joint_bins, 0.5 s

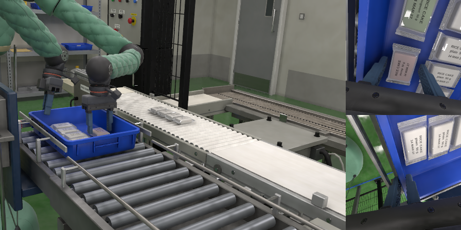R joints 101 -5 -129 110 -100 69 28, 548 141 74, 23 -29 -93, 97 0 24, 12. L joints 40 46 -54 106 55 -92 48, 722 264 42, 6 -1 -100, 1 -100 1, 63. Torso joints 778. Camera 1888 -350 481, -75 60 -28, 61 79 6

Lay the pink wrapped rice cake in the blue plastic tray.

129 128 129 129 129 128 128 109 146 134 140 143 148 101 132 190 128
